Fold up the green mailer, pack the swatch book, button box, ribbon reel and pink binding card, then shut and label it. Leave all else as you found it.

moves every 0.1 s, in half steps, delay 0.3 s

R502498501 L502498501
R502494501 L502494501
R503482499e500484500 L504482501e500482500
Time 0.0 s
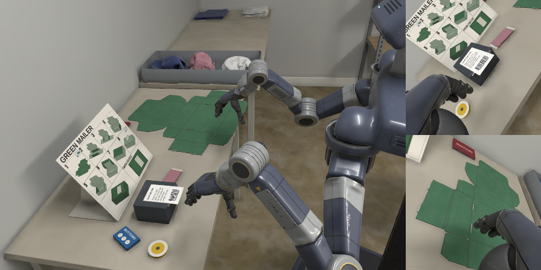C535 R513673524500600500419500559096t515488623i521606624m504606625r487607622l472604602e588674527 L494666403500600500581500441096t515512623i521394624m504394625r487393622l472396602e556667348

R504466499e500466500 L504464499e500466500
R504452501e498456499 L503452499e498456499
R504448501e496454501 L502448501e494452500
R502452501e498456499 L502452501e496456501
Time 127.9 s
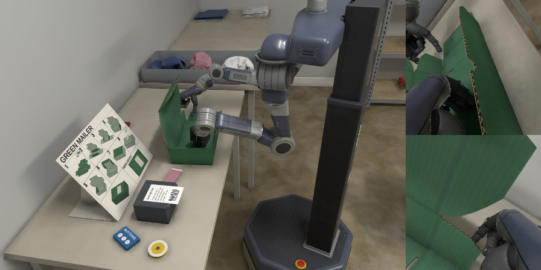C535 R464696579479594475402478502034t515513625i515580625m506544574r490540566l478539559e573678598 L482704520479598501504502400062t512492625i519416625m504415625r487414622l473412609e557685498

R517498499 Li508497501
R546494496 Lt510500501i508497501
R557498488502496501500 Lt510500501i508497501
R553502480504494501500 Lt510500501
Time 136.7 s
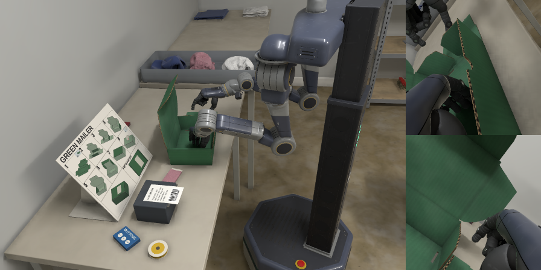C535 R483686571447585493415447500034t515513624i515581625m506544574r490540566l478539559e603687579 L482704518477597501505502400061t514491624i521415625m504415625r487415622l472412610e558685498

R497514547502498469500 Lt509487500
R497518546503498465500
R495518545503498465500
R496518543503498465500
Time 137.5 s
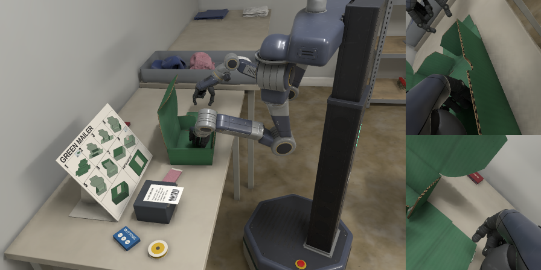C535 R485692596493600497400493495034t515513624i515581625m506544574r490540566l478539559e583681600 L482704519477597501505502400061t514491624i521415625m504415625r487415622l472412610e558685498

R500538525502498482500 Li503495500
R499546515499500489500e502498507
R500528506499500496500
R499508504 Li503495501
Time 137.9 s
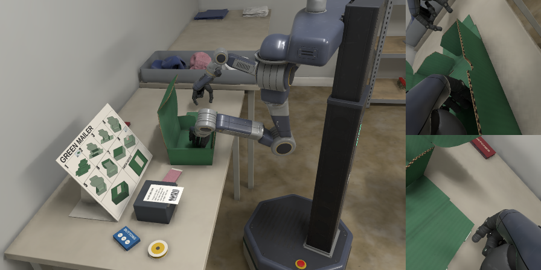C535 R485697602511599498401510494034t515513624i515581625m506544574r490540566l478539559e575675606 L482704519477597501505502400061t514491625i521416625m504415625r487415622l472412610e558685498

hold
Lt510488499
hold
Lt511488499
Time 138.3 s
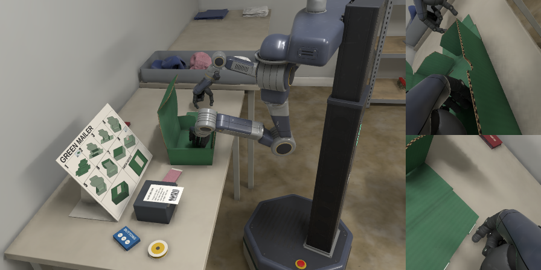C535 R486700603513599498401512494034t515513624i515581625m506544574r490540566l478539559e576675607 L482704519477597501505502400061t514491625i521415625m504415625r487415622l472412610e558685498

R499502497
Li503494500
hold
hold
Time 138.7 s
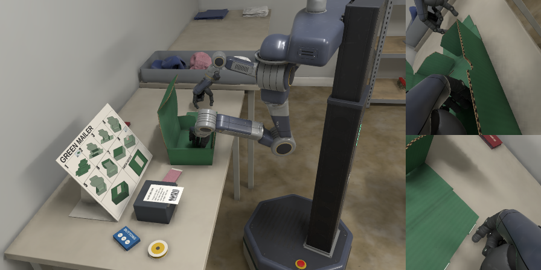C535 R486700603512599498401512494034t515513624i515581625m506544574r490540566l478539559e576675607 L482704519477597501504502400061t514491624i521415626m504415625r487415622l472412610e558685498

R497516501
R496528501
R496522499
hold
R500506500 Lt511489500
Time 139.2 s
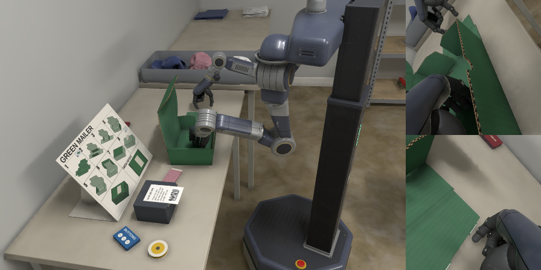C535 R485703603512599498401512494034t515513624i515581625m506544574r490540566l478539559e577676606 L482704518477597501505502400061t515491624i521415625m504415625r487415622l472412610e558685498

Ri501500501
R498504493 Lt512489500
R496504486
R497504484
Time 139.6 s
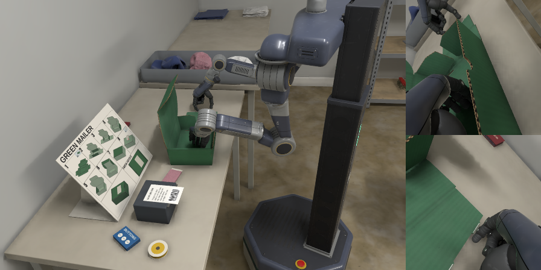C535 R485704603512599498401512494034t515513624i515580625m506544574r490540566l478539559e577676606 L482704518477597501505502400061t515491624i521415625m504415625r487415622l472412610e558685498

R498502487
hold
R499502491498498499500i502502500
R502496494489498507500
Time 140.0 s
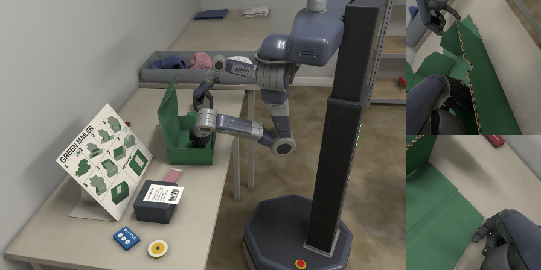C535 R485703601512599498401512495034t515513624i514579626m506544574r490540566l478539559e576676605 L482704519477597501504502400061t515491624i521415625m504415625r487415622l472412610e558685498

R503492497478498516500i503502500
R503492497474500521500 Li502493501
R504494495473502523500
R504496493473502525500 Lt512488500
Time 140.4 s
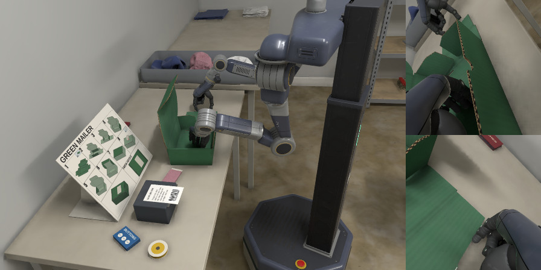C535 R485702601504599488400504495034t515513624i514580625m506544574r490540566l478539559e579678604 L482704519477597501504502400061t515492624i521416625m504415625r487415622l472412610e558685498

R504498493475502525500i503501500
R503500492475502523500i504501500 Li503492500
R503500492474504521500
R503500491476506521500 Li503492500
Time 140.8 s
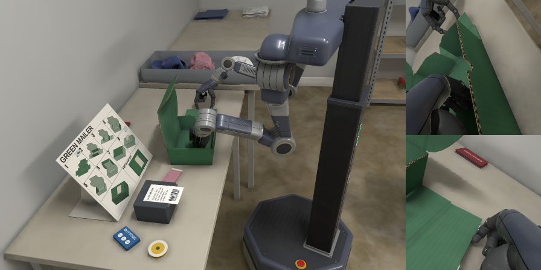C535 R486701601485594470401484499034t515513624i514581625m506544574r490540566l478539559e588682599 L482704519477597501504502400060t515491624i521416626m504415625r487415622l472412610e558685498

R502502488478506522500i503500501
R499502491487504515500 Li503491500
R498504493 Lt512490500
hold
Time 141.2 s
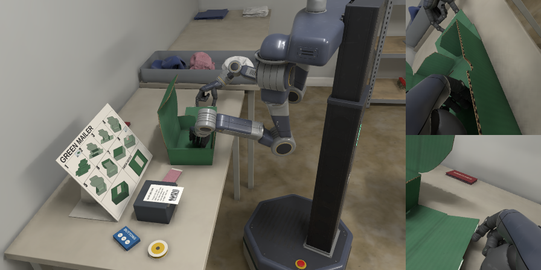C535 R486700600470585458405470508035t515513624i516581625m506544574r490540566l478539559e594685591 L482704519477597501504502400060t515491625i521416626m504415625r487415622l472412610e558685498

Ri501499500
R498502493499498497500 Li504491500
R496504492492510493500i500499500
R496504494485520487500 Lt512491500
R493496496483520482500
